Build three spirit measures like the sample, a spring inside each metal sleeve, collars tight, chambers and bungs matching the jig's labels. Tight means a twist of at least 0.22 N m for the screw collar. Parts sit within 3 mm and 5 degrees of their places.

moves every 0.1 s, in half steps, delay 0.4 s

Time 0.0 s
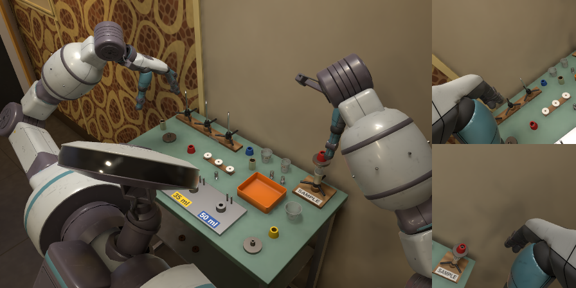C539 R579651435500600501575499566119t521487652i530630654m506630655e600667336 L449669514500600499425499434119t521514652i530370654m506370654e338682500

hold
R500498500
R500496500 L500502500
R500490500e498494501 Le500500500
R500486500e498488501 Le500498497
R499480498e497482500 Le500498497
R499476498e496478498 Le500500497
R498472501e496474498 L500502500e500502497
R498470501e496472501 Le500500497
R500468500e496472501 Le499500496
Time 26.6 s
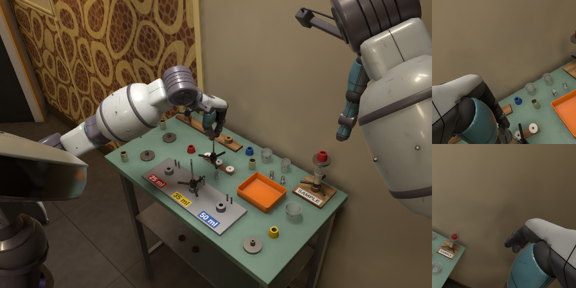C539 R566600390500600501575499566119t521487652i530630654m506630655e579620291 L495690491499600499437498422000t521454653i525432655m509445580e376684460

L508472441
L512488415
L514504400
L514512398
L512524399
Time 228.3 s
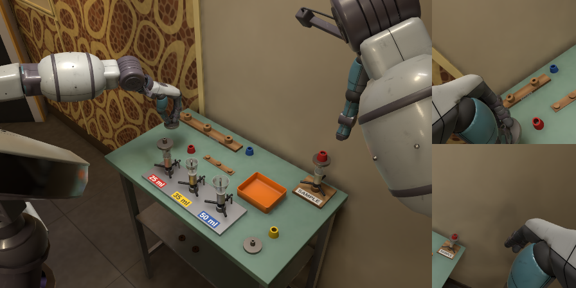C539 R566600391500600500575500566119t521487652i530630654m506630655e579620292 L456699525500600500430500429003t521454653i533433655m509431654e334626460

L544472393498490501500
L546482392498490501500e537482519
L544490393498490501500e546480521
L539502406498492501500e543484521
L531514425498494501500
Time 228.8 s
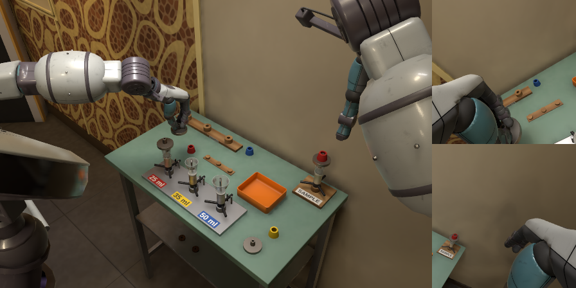C539 R566600391500600500575500566119t521487652i530630654m506630655e579620292 L466687500501600499436500423002t521454653i533433655m509431654e335624461

L520524452498496501500
L511526473
L502520490
hold
hold
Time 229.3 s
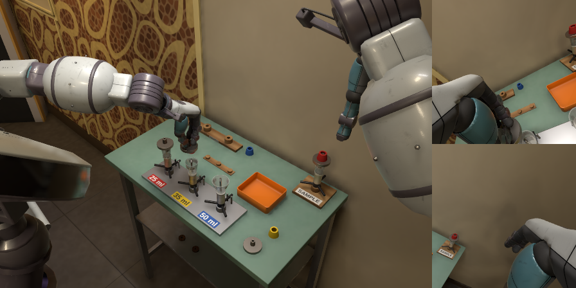C539 R566600390500600500575500566119t521487652i530630654m506630655e580620292 L476686475500600499443500418002t521454653i533433655m509431654e345621465

hold
L499502498499500498500
L497506497502500496500
L495510497502500493500
L495510497
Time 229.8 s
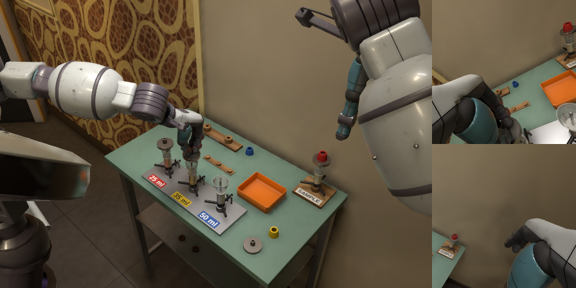C539 R566600391500600501575500566119t521487652i530630654m506630655e580620292 L477690472500600499443499418002t521454653i533433655m509431654e347621466

L496512498
L500512500
L501512502
L501510502
L500512500
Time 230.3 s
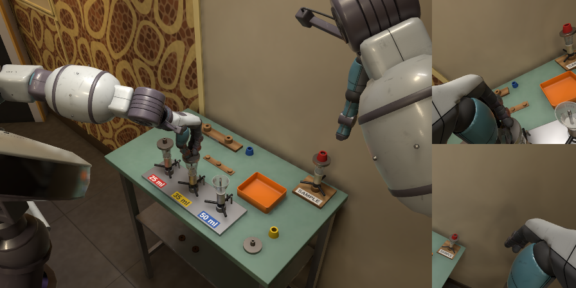C539 R566600391500600501575500566119t521487652i530630654m506630655e580620292 L476691471503600499443501418002t521454653i533433655m509431654e345623466

L499510498
hold
L500502500
hold
hold
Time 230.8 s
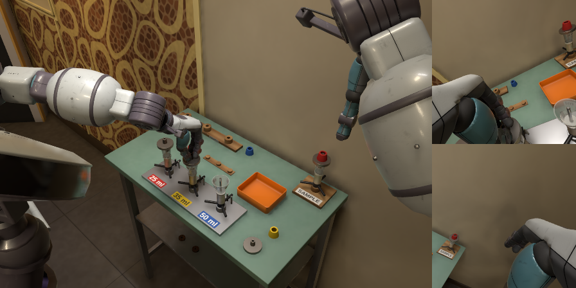C539 R566600391500600500575500566119t521487652i530630654m506630655e580620292 L477695471503600499443501418002t521454653i533433655m509431654e345623466

L500500500
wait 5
L500500500502522499500
L498500501502546499500
L497502503499564498500
L496502501499570498500
L497502503499572498500
